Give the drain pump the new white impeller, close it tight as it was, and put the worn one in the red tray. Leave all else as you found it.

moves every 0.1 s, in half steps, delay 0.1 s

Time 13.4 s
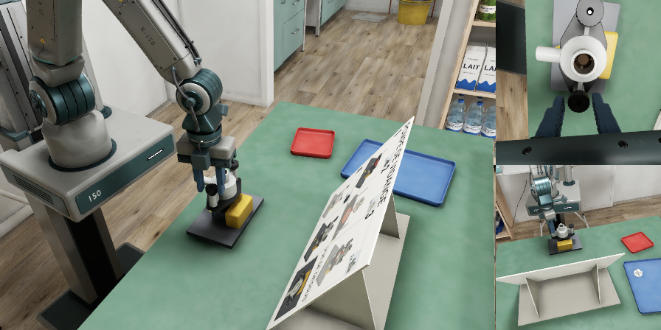C535 R473636421499600503595502468035e422509438

R500500500499558499500
R500500500500540500500
R500500500500520500500
hold
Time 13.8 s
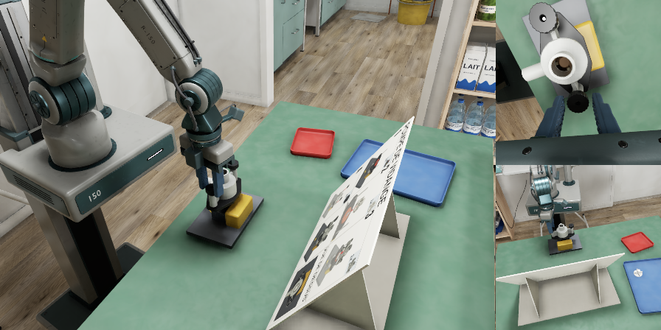C535 R474636421500600503576502435035e423508441

R500500500500500500500
hold
R500500500500500500465
hold
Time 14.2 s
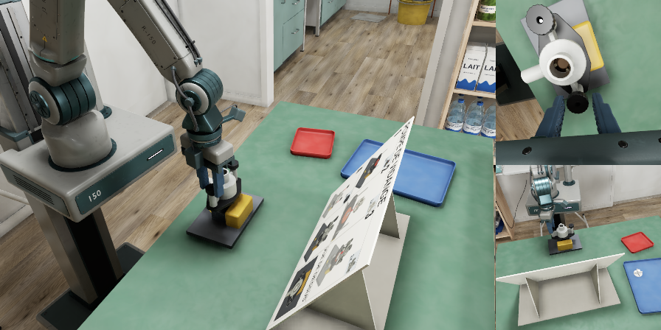C535 R474636421500600503575502434030e423508441

hold
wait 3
R499498499500480500500
R499498499500458500500
R499498499500438500500
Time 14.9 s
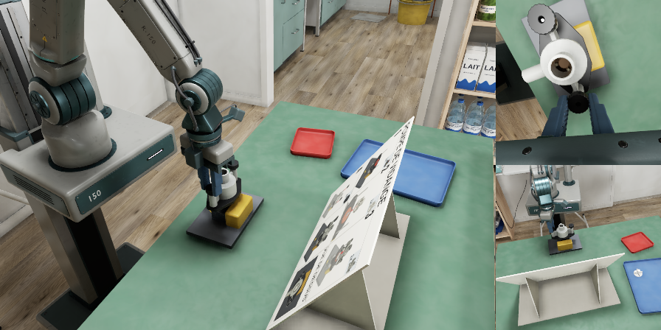C535 R474636421500600502578502438025e423508441

R499498499500422500500
R500498500500406500500e488502476
R500498500500398500500
R500498500500394500500
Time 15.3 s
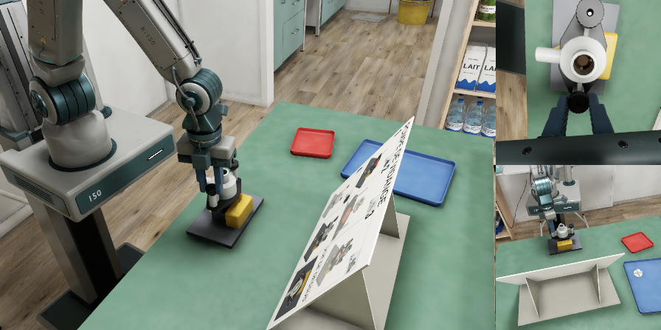C535 R473636421499600502599502486025e422509437

R500498500500392500500
R499498499500392500500
R499498499500392500500
R499496499500392500500e484506468
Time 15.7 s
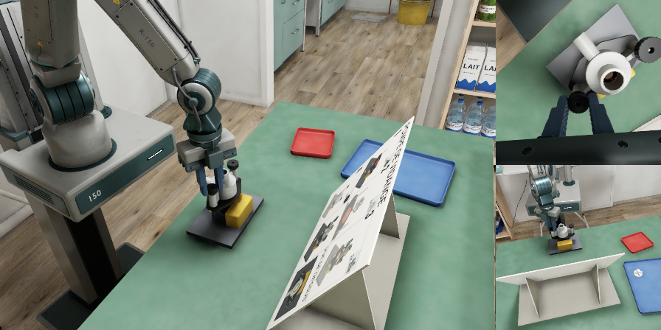C535 R473636421498600501586502551025e419509432

R499496499500392500500
R499496499500392500500
R499496499500394500500
R499496499500394500500
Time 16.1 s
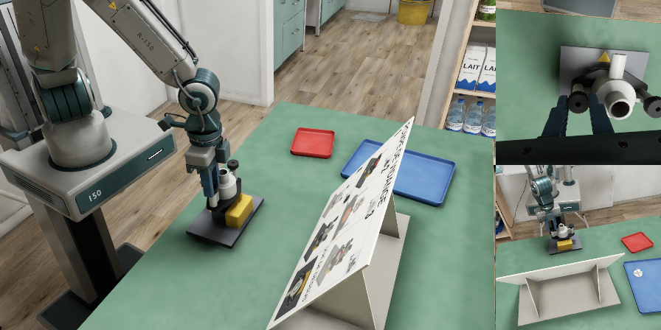C535 R474636420498600499517502599025e417511426

R499496499500392500500e481514463
R499496499500392500500
R499496499500392500500
R499496499500392500500
